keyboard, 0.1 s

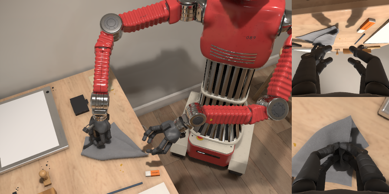R -263 1146 713, -14 97 -22, -78 2 62, 0, tips 18 -9 146, 18 5 147, -18 12 148, -18 -8 146. L -32 1071 640, -79 57 -23, 28 -1 -96, 43, tips 18 29 147, 18 -29 147, -18 -29 147, -18 29 147. Camera 1793, -3 76 65, 100 4 0

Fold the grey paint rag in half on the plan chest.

R> r6 thumb 0 1 0 index 0 -1 0 middle 0 1 0 ring 0 1 0
